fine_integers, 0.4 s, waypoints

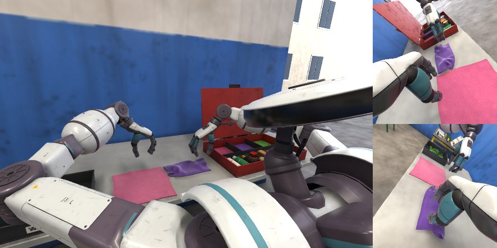R 722 -114 939, 0 0 -100, 19 98 0, 47, tips 22 26 153, 30 92 154, 6 94 154. L 797 191 960, -1 0 -100, -20 98 0, 53, tips 21 -21 154, 30 -94 155, 6 -93 155. Base. Camera -59 343 1361, 87 -40 -28, -41 -91 2
72180,-11449,93947,-2999,-31245,38,4682,2182,2570,15314,2972,9200,15446,567,9384,15404,79677,19122,96023,3223,-31198,-34,5258,2130,-2066,15359,2988,-9389,15488,582,-9339,15472,0,0,0

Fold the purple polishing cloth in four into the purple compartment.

73101,-12807,92775,-10417,-29683,-237,4862,2099,2352,15289,2974,9175,15447,574,9225,15405,77752,13535,94479,10616,-29570,151,4781,2140,-2394,15345,2987,-9197,15487,582,-9183,15471,-13,9,-2
